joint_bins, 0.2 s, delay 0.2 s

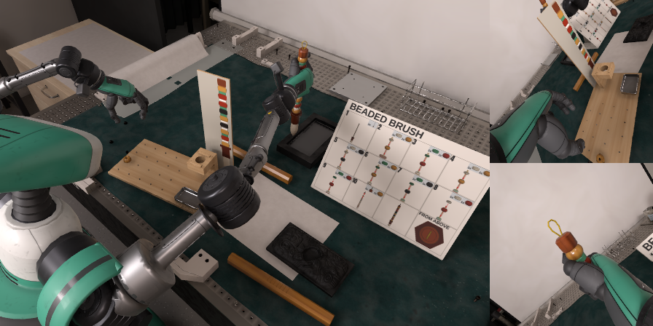R joints 129 17 -128 53 2 -11 -154, 853 -63 1133, 59 80 -13, 81 -58 12, 0, tips 52 84 80, 21 46 76, 6 39 65, -10 36 60, -28 89 109. L joints 129 79 -84 127 98 -78 24, 447 220 1034, 0 0 -100, -89 46 0, 56, tips 15 -11 124, 24 -82 125, 6 -82 125, -10 -40 66, -21 -39 59. Torso joints 152. Base. Camera 45 -598 1706, 52 47 -72, 66 -75 -1

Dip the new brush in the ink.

123 119 116 114 134 136 131 0 128 128 128 128 128 128 128 128 128 128 128 128 128 128 128 128 128 128 128 128 128 128 147 128 128 128 128 128 128 128 128 128 128 128 128 128 128 128 128 128 128 128
